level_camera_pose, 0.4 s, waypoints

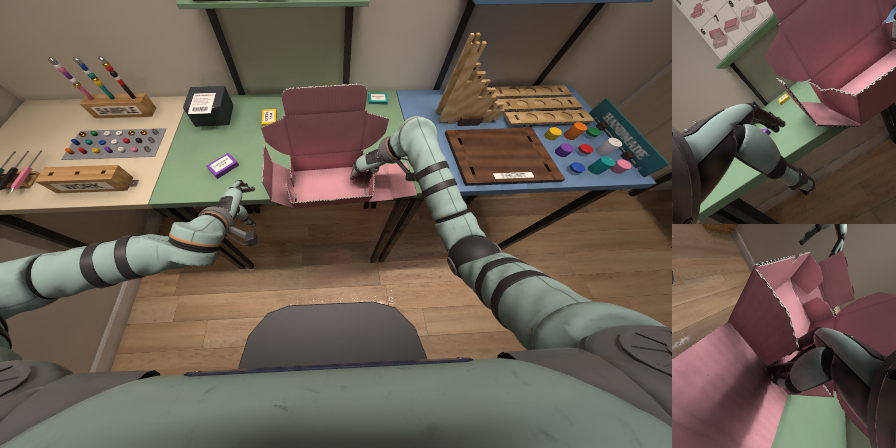R 85 529 433, 0 96 28, -100 2 -6, 14, tips 12 32 103, 16 73 108, 3 43 106. L -212 487 299, 16 92 36, 12 34 -93, 79, tips 12 6 104, 17 -85 106, 4 -86 105. Base. Camera 547, 1 89 45, 100 -1 0
R521632358500596528400502494014t500500500i500500500m500500500 L447622325516592536512534407079t500500500i500500500m500500500 B500500500

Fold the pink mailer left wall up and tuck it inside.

R522635359503596526400504494000t502511496i501502501m501492497 L451622327511592537524534409078t500499500m499501500
